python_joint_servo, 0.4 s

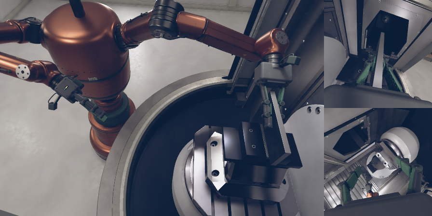R joints 118 43 -87 104 -107 21 -25, 525 240 1178, 36 83 -41, -43 -24 -87, 118. L joints 134 58 115 80 107 86 70, 556 797 1287, 92 -1 -40, -1 -100 1, 15. Torso joints 355. Camera 928 496 1801, -60 -6 -80, -11 99 1
right.servo_j([2.052, 0.752, -1.514, 1.817, -1.868, 0.362, -0.444])
right.gripper.move(0.118)
left.servo_j([2.338, 1.011, 2.012, 1.401, 1.859, 1.502, 1.218])
left.gripper.move(0.015)
torso.move(0.355)

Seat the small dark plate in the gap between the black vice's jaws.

right.servo_j([2.051, 0.757, -1.512, 1.824, -1.873, 0.363, -0.440])
left.servo_j([2.335, 1.030, 2.018, 1.379, 1.879, 1.496, 1.213])
left.gripper.move(0.000)
